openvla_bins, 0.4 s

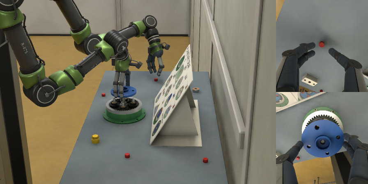R -60 -13 1893, 2 92 39, -29 38 -88, 100, tips 0 -57 146, 12 60 148, -12 60 148. L 89 -102 2262, 2 92 39, 51 33 -79, 34, tips 0 26 145, 12 -25 147, -12 -25 147. Base. Camera 852, -2 -92 -39

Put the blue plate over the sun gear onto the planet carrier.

128 138 132 128 128 128 172 128 128 128 128 128 128 128 128 128 128 128 128 128 128 128 67 128 128 128 128 128 128 128 128 128 128 128 128
